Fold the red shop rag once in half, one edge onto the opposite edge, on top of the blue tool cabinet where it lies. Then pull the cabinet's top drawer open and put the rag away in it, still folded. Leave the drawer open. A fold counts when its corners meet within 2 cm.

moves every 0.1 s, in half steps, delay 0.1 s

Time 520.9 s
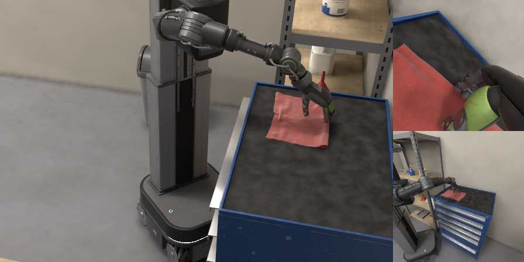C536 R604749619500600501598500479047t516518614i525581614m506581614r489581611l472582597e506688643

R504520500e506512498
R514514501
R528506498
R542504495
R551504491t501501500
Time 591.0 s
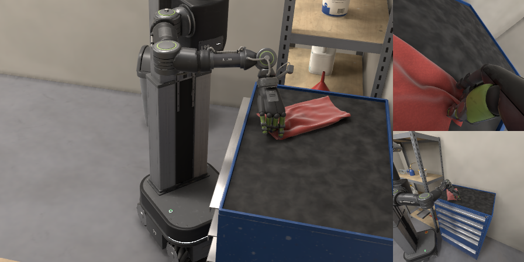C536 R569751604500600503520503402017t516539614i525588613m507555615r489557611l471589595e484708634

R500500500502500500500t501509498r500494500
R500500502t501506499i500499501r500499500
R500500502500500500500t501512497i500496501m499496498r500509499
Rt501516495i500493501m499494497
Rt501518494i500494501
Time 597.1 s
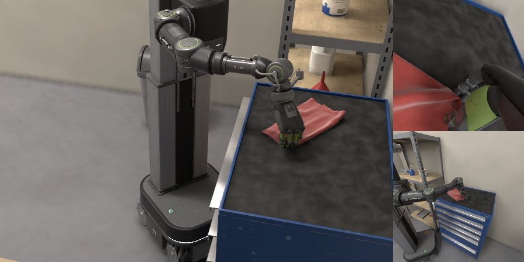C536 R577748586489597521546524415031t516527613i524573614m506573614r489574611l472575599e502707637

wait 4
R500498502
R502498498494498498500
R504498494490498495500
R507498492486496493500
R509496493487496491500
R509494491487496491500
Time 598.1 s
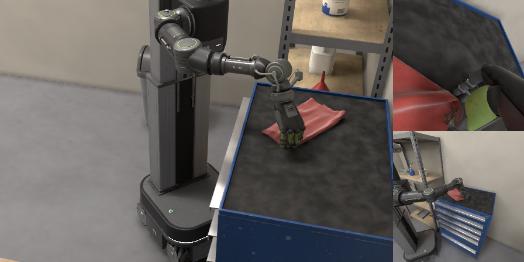C536 R578748584491599515549517414031t516527613i524573614m506573614r489574611l472574599e499707636

R509492489486496493500
R507484490486494493500
R506472494486494493500
R504454504488494493500
R505442518490494493500e482486497
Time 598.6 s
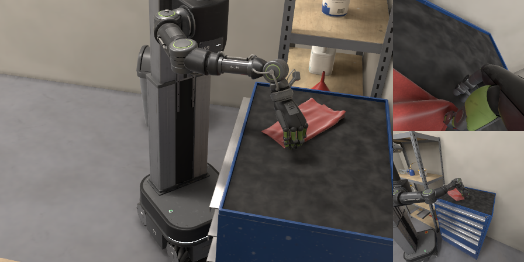C536 R580744582497600504553505415031t516527613i524573614m506573614r489574611l472574599e496706635

R509446547494492496500e480486497
R519460575498492498500e482492499
R527476598500492500500e492492499
R532486611500492500500e502496500
R534492615500492500500
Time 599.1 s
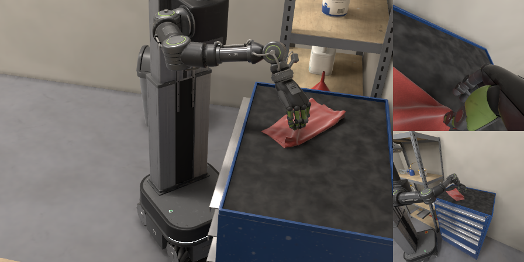C536 R584735596500600500558500419031t516527613i524573614m506573614r489574611l472574599e493703635

R536494615500492500500
R542500613500494500500
R551504610500496500500e543494513
R557512604498498500500e557498518
R563516599498498498500e567502523
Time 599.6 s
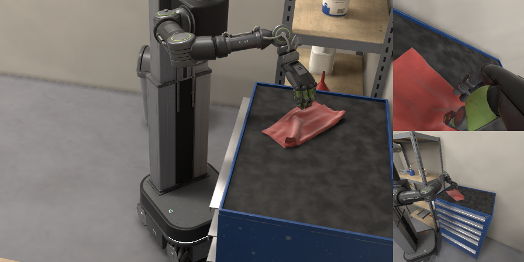C536 R594735623501600499562499422031t516527613i524573614m506573614r489574611l472574599e501702637

R564518595e568502527
R560520586498500498500e566502531
R547516569e550502528
R533510550498500498500e535504520
R516502527
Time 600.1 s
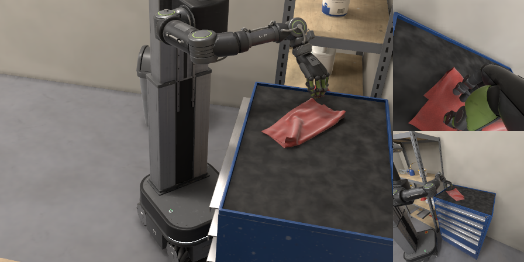C536 R608739643502600497562497422031t516527613i524573614m506573614r489574611l472574599e514702644

hold
R500498502
hold
hold
Rt500494500i500506500m500507500r500507500l500507499
Rt500488500i500512500m500512500r500512500l500511497
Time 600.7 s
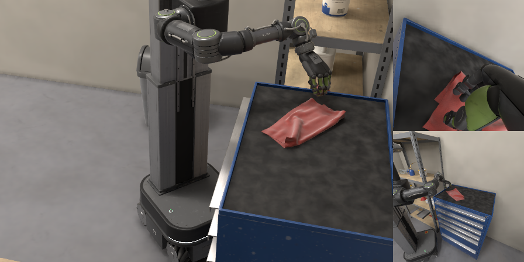C536 R609739645502600497562497422031t516527613i524574614m506573614r489574611l472574599e515702644

Rt500488500i500512499m500513500r500513500
Rt500491500l500508498
Rm500504500
Rl499504499
hold
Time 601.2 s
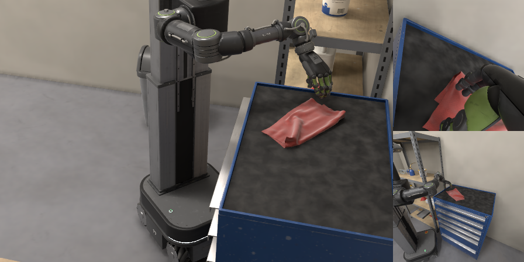C536 R609739645502600497562497422056t516514613i525586613m507587614r489587612l472585596e515702644

hold
R504498496
R511498487498498500500
R517498479
R520498475498496498500
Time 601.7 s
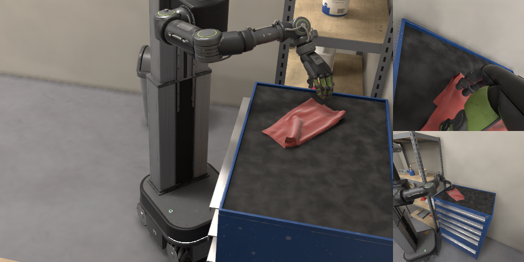C536 R611739642502600497563496422057t516513613i525586613m507587614r489587612l472586596e516702645

R520498475
R520500475498496498500
R520500475
R520498473498498498500
R520498475498498498500
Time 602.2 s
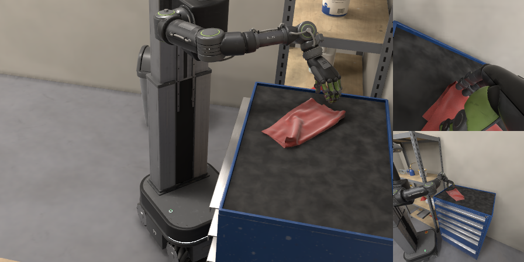C536 R616739636503600496565495424057t516513613i525586613m507587614r489587612l472586596e519702647

R520498475496496498500
R520498475e513510511
R520496475498498498500
R520498475498498498500
R520500477498496496500
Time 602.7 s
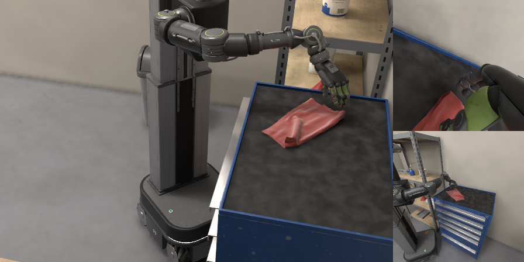C536 R621739629504600495567493426057t516513613i525586613m507587614r489587612l472586596e522703650

R515506481
R509514489
R502520494500500502500
R500522498
R500522502
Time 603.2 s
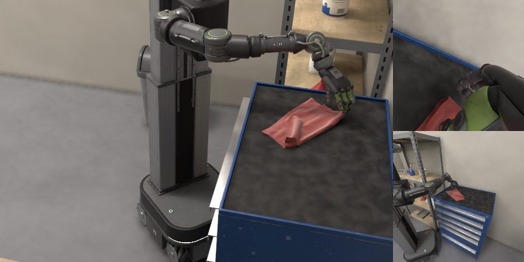C536 R623743626505600495568493427057t516513613i525586613m507587614r489587612l472586596e524705651

R500522504
R500520502500500500500
R500518502
R500518502
R498518502
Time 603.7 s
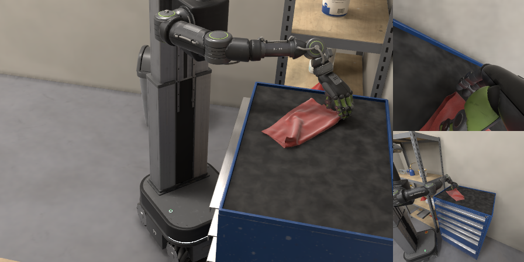C536 R623748626505600495568493427057t516513613i525586613m507587614r489587612l472586596e524707651

R498514502
hold
hold
hold
R502498500t500504500i500504500m500497500r500498500l500498501
R502498498t500509500i500499501m500492500r500493500l501493502
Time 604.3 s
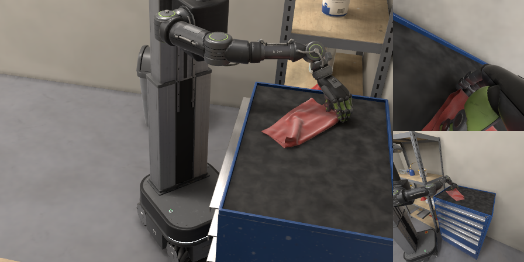C536 R623750626505600495568493427057t516514613i525587613m507586614r489587612l471586596e524708651

R504500496t500511500i500494501m500489500r500489500l501490502
R504500496498500498500t500504500i500491501m500495500r500490500l500496501
R504498496t500504500i500490501m500495500r500496500l500497501
R502498498t500502499i500501500m500499500r500498500l500499500
R502498498t501515496i500497500m500495499r500499500l500497501
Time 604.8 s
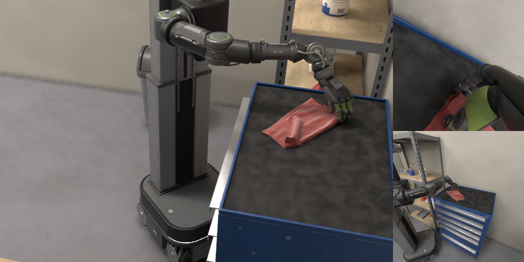C536 R625750625505600494568492427039t516523613i525579614m506577614r489577612l472578598e525708652

R504498498498500498500t503528490i500490499m500492498r500497500l500497501
R502498498t504533486i499483499m500490498
R502498500t499491503i500499500m500502501r500500499l501500500
Rt498488505i500504500m500501501r500498500l500498500
Rt499494504i500499500m500497500r500494500l500493501
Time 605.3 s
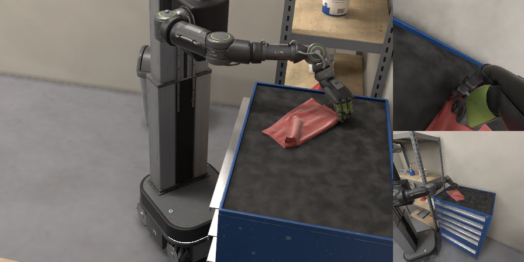C536 R625750624506600493567491427019t517538610i524572614m507572614r489575611l472576599e526708652

Rt499487503i501503500m500503500r500501500l500501500
hold
Rm500506501
Ri500502500
R498498502
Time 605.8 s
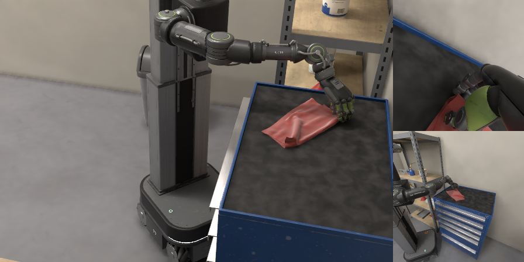C536 R625750624506600493568491427034t516525613i525575614m507575614r489575611l472577599e526708652

hold
hold
R498498502
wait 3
R498500502
R498502502
hold
hold
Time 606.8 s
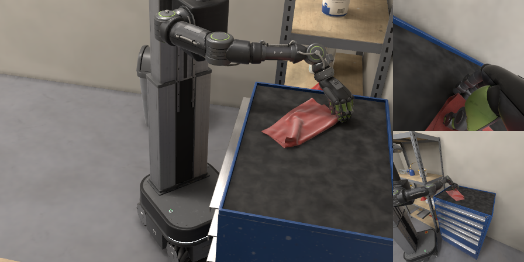C536 R625751624506600493568491427034t516525613i525575614m507575614r489576611l472577599e525708652

hold
R500500500t500505500m500495500r500495500l500495501
R502500498t500503500i500498500m500497500r500496500l500497501
R504500496t501509498i499500500l500497500
R504500498498500500500t500501500i500503500m500498500l500499500
Rt500501500i500500501r500499500
R502498500l500501500
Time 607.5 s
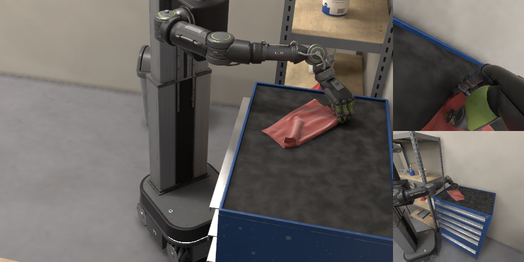C536 R626751623506600493567491427027t517531613i524576614m507572614r489572611l473571599e526708653

Ri500494500
Rt501511497i500497500m500495499r500497500l500499500
Rt502524491i499492499m500491498l500498500
Rt503527490i499491499m500491498r500496500l500497500
Rt502515494i500494499r500497500l500498500
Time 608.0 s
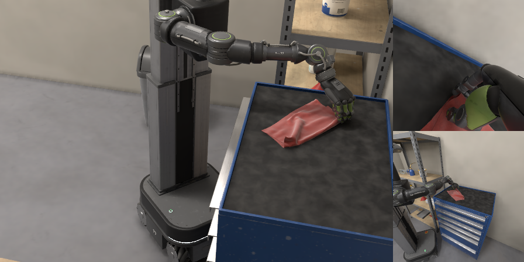C536 R626751623506600493567490427008t517543609i524569614m507565613r489569611l473570599e526708653

Rt500500501i500499500m500498500r500496500l500497500
Rt499495503m500498500r500496500l500496500
Rt499494504i500501500r500496500l500496500
Rt499494503i500502500r500497500l500497500
Rt499494503i501503500m500499501r500497500l500498500
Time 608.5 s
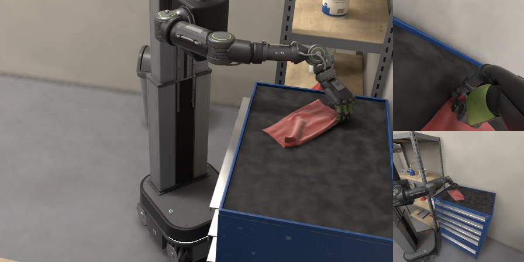C536 R626751623506600493567490427001t517546609i524566613m507561613r489563611l472565599e526708653

Rl500498500
Rt500497502r500498500l500498500
Rm500499500r500498500l500498500
Rt500490502m500508501r500508500l500508500
Rt499489501i500505500m500510500r500507500l500509500
Rr500507500
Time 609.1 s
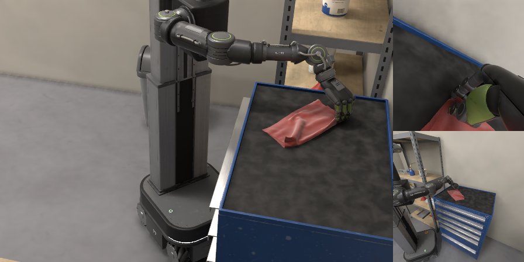C536 R626751623506600493567490427011t517538613i525565613m507563614r489563611l472566600e526708653

Rr500505500l500504500
Rt500496500
hold
hold
R498484502t500498501e496504498
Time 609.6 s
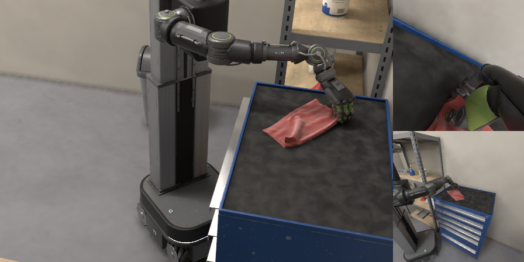C536 R626751623506600493567490427022t516530613i524566613m507570614r489570611l472572599e526708653

R498470502e500496500
R496462500
R490460497t500501500
R473456488504496502500
R453456479508494505500
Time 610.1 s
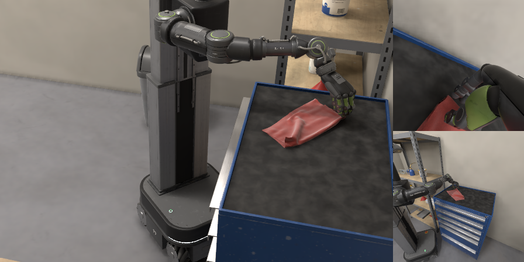C536 R624743622506600493568491427024t516529614i524566613m507570614r489570611l472572599e524705651

R457468479506494504500
R477484490t500501500
hold
hold
R486492495502498502500t500498500i501506501m500502501r500502500l500502500
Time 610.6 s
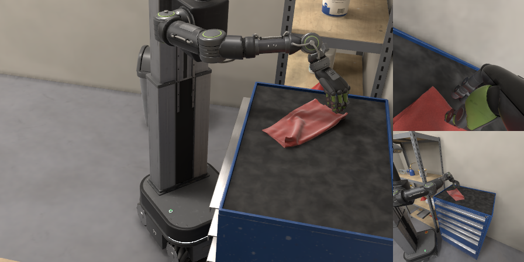C536 R619739619504600496570494429023t516530614i524567613m507570614r489570611l472572599e520703647

R465484484t500492500i501511501m500508501r500508500l500507499
R442476470506496504500t500487500i500516500m500513500r500512500l500509498
R428474463506494506500t500484500i500518499m500515500r500514500l500512497
R419482456506492506500m500512500r500512500e434502463
R417492452502490504500m500507500e428512463
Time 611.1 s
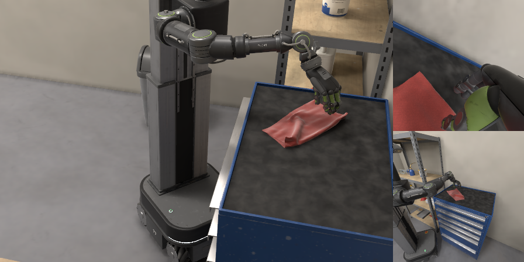C536 R605734612501600499573499432053t516515614i525583614m507586615r489585611l473581598e509702641

R417504450502488502500l499506498
R425506453500490500500l499506498
R442508464500492500500
R460504475500494502500
R481502489
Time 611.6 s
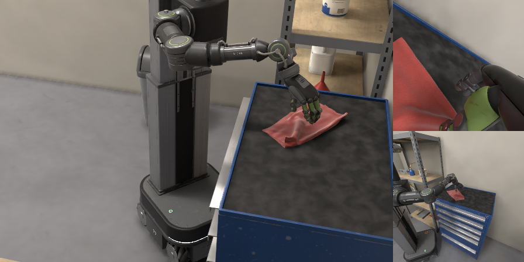C536 R589736602500600500578500438059t516512614i525585613m507588615r489588611l472585597e494704635

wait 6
R502498504
hold
hold
hold
R512498523500504500500t500505500i500498501m500496500r500495500l500499500
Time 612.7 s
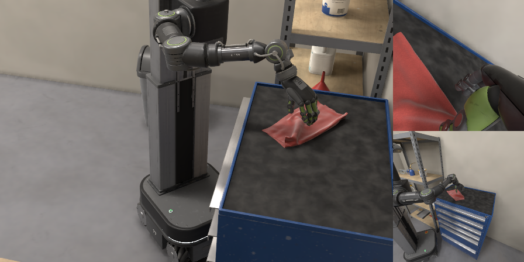C536 R588736601500600500578500438059t516512614i525585613m507588615r489588611l472585597e493704635

R525498546500508500500e516500505
R543498575500510500500m500496500e534496508
R554498592500514500500t501504499i500498500m500500499e545494513
R561502604500518500500t501514498i500493501m500498500e557486520
R561510606498520500500t500500499i500501500e564492525
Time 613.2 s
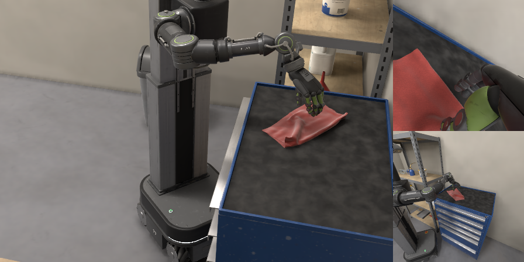C536 R598736617500600500572500430048t517519613i525581614m507585614r489584611l473581598e501703637

R557516604498524500500t500507499i500501500m500496500
R551520598500526500500t500493501i500504500m500499500
R541520579500522500500
R528514556500516500500
R514506531m500501500
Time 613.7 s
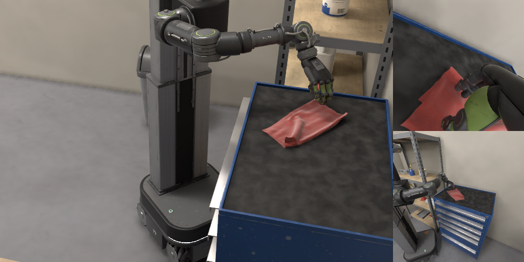C536 R610741638500600500558500419049t517518613i525583614m507583614r489584611l472581597e516701645

hold
hold
hold
R500498502
R502500502t500498500i500502500m500503500r500503500l499504499
R508512501498500498500
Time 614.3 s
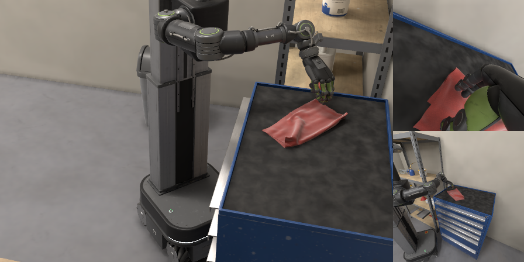C536 R610741639500600500557500418050t517517613i525583614m507583614r489584611l472582597e517701646

R516526497496500498500m500502500r500502500e514518507
R518532497496500498500l500502499
R514530499496500498500
R508526501
R502524502
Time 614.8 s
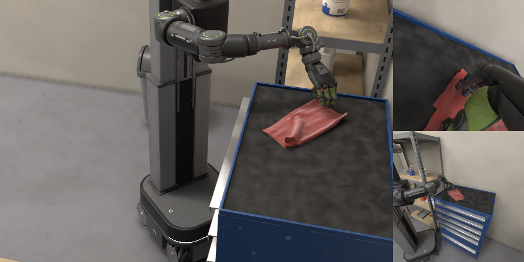C536 R614747639501600497557497418054t516515613i525585613m507586614r489586611l472584597e520704647

R500522502
R500520502
hold
R500504502
hold
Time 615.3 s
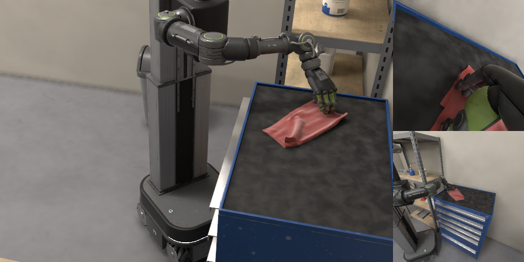C536 R614751639501600497557497418054t516515613i525585613m507586614r489586611l472583597e520706647

Rt500499500
hold
R500504500t500505500i500495501m500495500r500495500l500494501
R502502498
R502502496m500495500l500494501
R504502494498500498500t500505500i500497500m500495500r500495500l500494501
R504504494t500505500m500495500r500495500l499494501
R504504494m500495500r500495500l499494500
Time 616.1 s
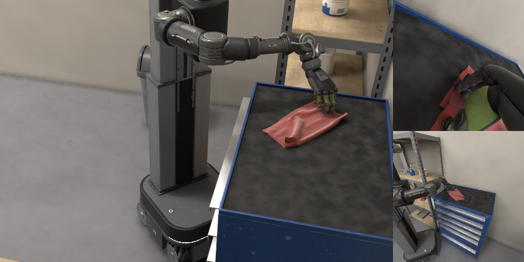C536 R615751638502600497557497418045t516519613i525579614m507579614r489580611l473572599e520706647

R504502494t500505500m500495500r500495500l500495500
R504502494502500502500t500506500m500495500r500495500l500496500
R505502492504500504500m500495500r500495500l500499500
R504500494506500504500t501506500i500505500m500495500r500494500l500498500
R504500494t501506500m500495500r500494500l500497500
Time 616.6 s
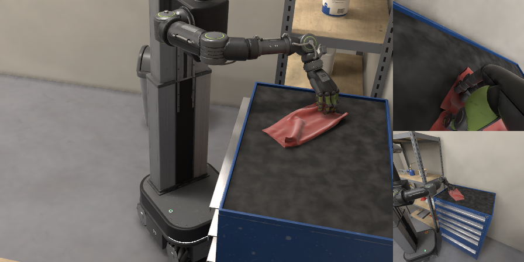C536 R616751636500600499557499418035t516524614i525579614m507572614r489572611l472566599e521706648

R504498494504500502500t500506500m500495500r500494500
R502498496t500506500m500495500r500494500
R502498496t500506500m500495500r500494500l500497500
R504500496t500506500m500495500r500494500l500497500
R504500494t500506500m500495500r500494500l500496500
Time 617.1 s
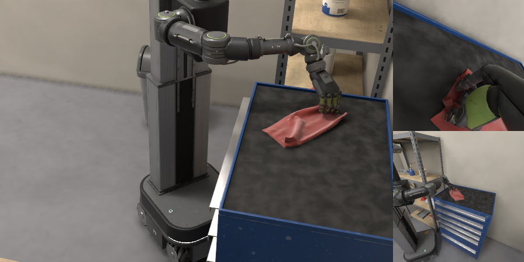C536 R617751635499600502557502418026t516532614i525583614m507565614r489564612l472562599e523706649

R504500496t500506500m500495500r500494500l500495499
R504500496502500502500t500507500m500495500r500494500l500495499
R502500496t500507500m500495500r500494500l500496499
R502500496t500507499m500495500r500493499
Rt500507499m500495500l500498500
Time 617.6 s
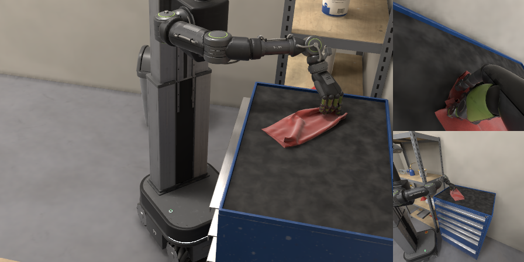C536 R618751633498600502557503418014t516540614i525583614m507557614r489556612l472556598e524706651

R502500500502500500500t500508498m500494500l500498500
hold
R500500502500500500500t501507498i500498500m500497499r500506501l500506501
Rt501512497i500496501m499496498r500511500l501510501
R500502502t502517494i500494500m499495497
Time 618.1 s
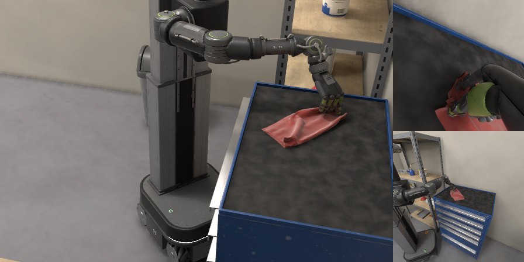C536 R618751633498600503557504418012t516541614i525582614m507555616r489553611l471556599e524706651

Rt502517494i500494500r500507500
Rl500503500
Rt501516494m500493497l499501500
Ri500502500m500492497r500499500
Rt498500499i500502500
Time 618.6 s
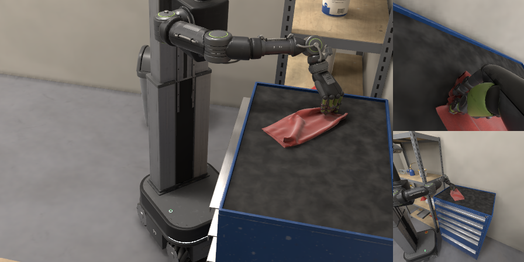C536 R618751633498600503557503418004t517544613i524572614m507556616r489562611l473560599e524706651

Rt498499500
Rt497499500
Rt497499499
Rt497499499
Rt497499499
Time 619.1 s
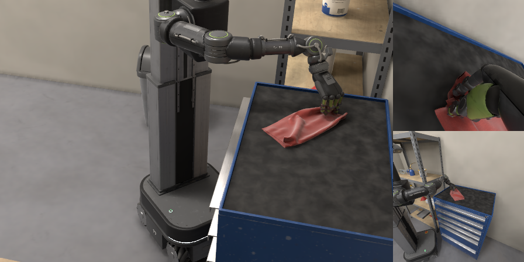C536 R618751633498600503557503418007t516539614i524572614m507553615r489560611l473559599e524706651

Rt497499499
Rt498498499
Rt498498499
Rt498498499
Rt497496500
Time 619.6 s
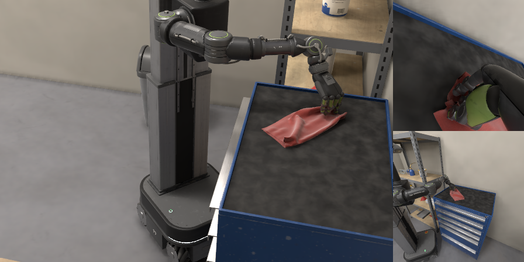C536 R618751633498600503557503418011t514534613i524572614m507550614r489560611l472560599e524706651

Rt497495500
Rt497494500
Rt498494500
Rt499494500
Rt499493500
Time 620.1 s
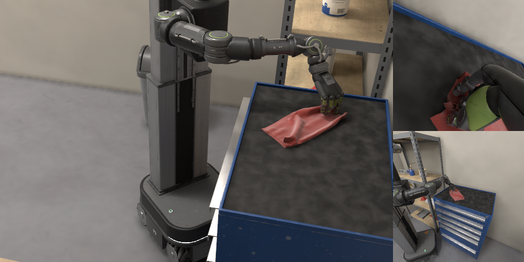C536 R618751633498600503557503418018t511527613i524573614m506548613r489560611l472561599e524706651

R498500500
hold
hold
hold
Rt498490500m500502501r500502500l501503500
hold
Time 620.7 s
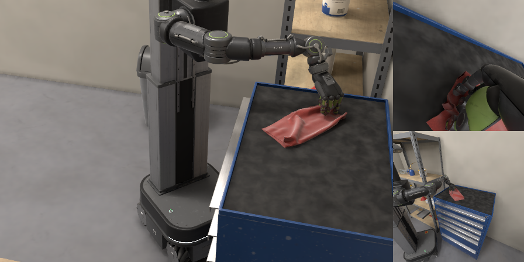C536 R618751633498600503557503418024t510520613i524573614m506548613r489561611l472561599e524706651

Rt498490500
Rt498491499m500502501r500502500
Rt499493499m500502501r500502500l501502500
Rt499494499r500502500
Rm500502501r500502500l500503500
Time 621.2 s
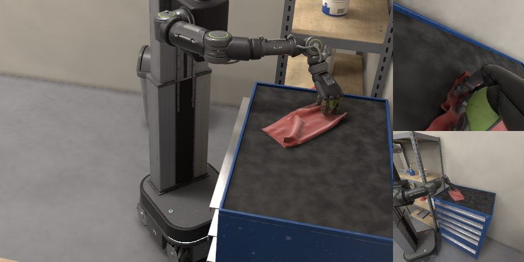C536 R618751633498600503557503418038t508507613i524573614m506550614r489564611l474563599e524706651

Rm500502501r500502500l500503500
Rr500502500
Rm500502501r500502500
Rr500502500
Rm500502501r500503500
hold
R500494502m500502501r500503500
R500486502r500503500l499502500e500502500
R498478500t500499500m500502500r500503500
